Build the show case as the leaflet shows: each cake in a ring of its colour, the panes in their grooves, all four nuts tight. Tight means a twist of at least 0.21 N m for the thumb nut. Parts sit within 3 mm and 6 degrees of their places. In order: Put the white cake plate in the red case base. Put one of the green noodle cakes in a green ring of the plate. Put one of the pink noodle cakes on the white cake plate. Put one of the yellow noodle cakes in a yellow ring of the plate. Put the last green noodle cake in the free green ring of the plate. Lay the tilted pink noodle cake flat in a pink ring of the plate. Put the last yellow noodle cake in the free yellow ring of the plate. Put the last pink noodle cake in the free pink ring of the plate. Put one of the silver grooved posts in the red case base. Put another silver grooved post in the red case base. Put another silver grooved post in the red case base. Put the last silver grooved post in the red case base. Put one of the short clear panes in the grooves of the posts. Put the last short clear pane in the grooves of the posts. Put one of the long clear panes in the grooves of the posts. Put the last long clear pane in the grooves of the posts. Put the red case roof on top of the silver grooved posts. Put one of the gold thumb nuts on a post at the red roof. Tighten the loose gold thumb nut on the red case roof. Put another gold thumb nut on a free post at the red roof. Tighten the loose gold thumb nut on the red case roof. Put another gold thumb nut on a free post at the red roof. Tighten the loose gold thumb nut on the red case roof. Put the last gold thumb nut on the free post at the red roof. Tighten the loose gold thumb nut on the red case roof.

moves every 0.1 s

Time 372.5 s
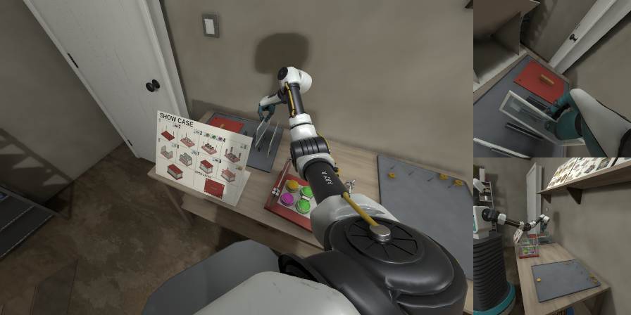C549 R532616416500600500413500549000t515540625i524553626m507554626r490541559l478540553e550588330

R489455503500517499500
R488458500500518500500
R489459498500518501500
R488459495500518500500
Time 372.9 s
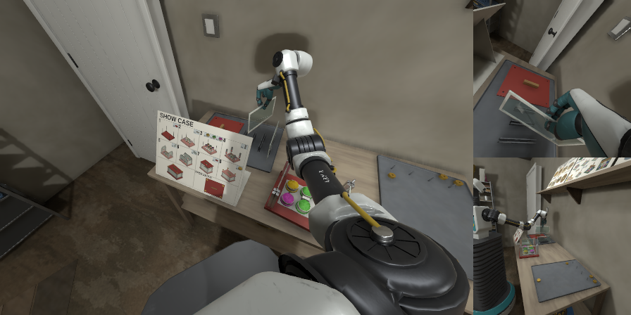C549 R528599417500600500428500570000t515540625i524553626m507554626r490541559l478540553e547587331

R488456493500517500500
R487460492500515500500
R489469492500511500500
R492481493500507499500
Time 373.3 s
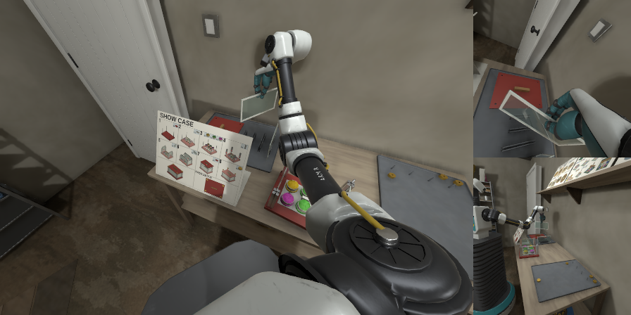C549 R523585415500600500443500582000t515540625i524553625m507554626r490541559l478540553e541585333

hold
R499497497
hold
hold
